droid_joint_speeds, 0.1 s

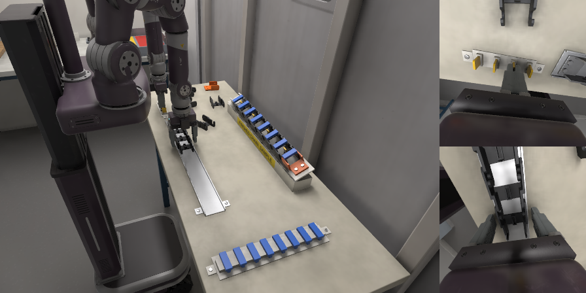R joints -34 15 77 88 21 0 104, 253 -57 30, 0 0 -100, 100 -1 0, 76. L joints 20 -3 95 88 83 0 77, 232 252 36, 0 0 -100, -1 -100 0, 3. Torso joints 849. Base. Camera 50 -938 658, 30 75 -59, 93 -36 2

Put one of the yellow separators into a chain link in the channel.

[0.01, -0.09, -0.22, 0.31, 0.01, 0.00, -0.02, 0.19, -0.01, -0.08, -0.25, 0.33, 0.00, 0.00, 0.01, 1.00, 0.001, 0.000, 0.000, 0.00]
